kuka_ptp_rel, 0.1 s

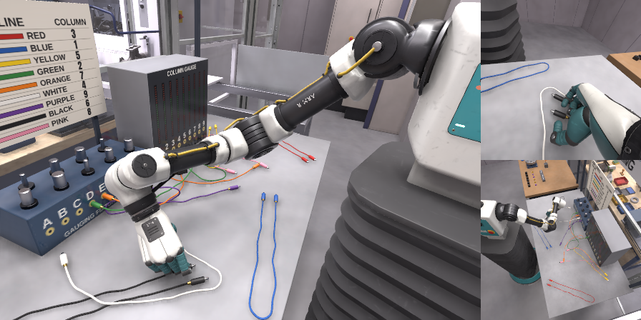R joints 9 43 86 82 -100 -57, 334 -374 23, -37 10 -92, 38 92 -6, 18, tips 17 22 107, 18 68 108, 6 43 74, -10 40 66, -21 39 59. Torso joints 430. Base. Camera 583 -34 515, -67 -56 -48, -67 74 8

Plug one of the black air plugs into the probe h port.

PTP_REL {A1 0.37, A2 -0.44, A3 -1.11, A4 0.10, A5 0.13, A6 -1.01}
GRIP(12.3)
SET_thumb({thumb_x -0.2, thumb_y -3.2, thumb_z -0.2})
SET_index({index_x -0.3, index_y -2.0, index_z -0.5})
